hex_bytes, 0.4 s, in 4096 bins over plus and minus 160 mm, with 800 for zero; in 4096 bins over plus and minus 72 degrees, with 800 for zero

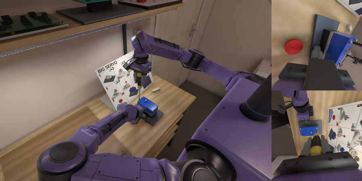R 25 420 522, 0 100 0, -83 0 56, 30. L 48 634 459, 42 77 47, 52 -64 57, 0. Base. Camera 1523, 0 68 73, 100 -1 0

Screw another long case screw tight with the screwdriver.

8057FF8167FD800D21C85800800800800800800FFF800800800
